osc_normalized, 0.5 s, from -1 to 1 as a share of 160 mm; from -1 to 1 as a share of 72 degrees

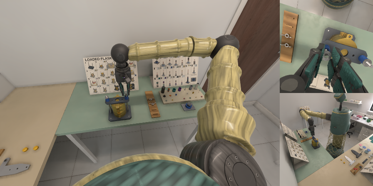R 573 -242 998, -1 0 -100, 43 90 -1, 19. Base. Head -33 44. Camera 119 -46 1449, 60 -40 -70, -55 -83 0

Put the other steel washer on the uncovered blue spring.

[-0.009, -0.002, -0.083, -0.003, -0.005, -0.007, 1.00, 0.000, 0.000, 0.000, 0.000, 0.000]
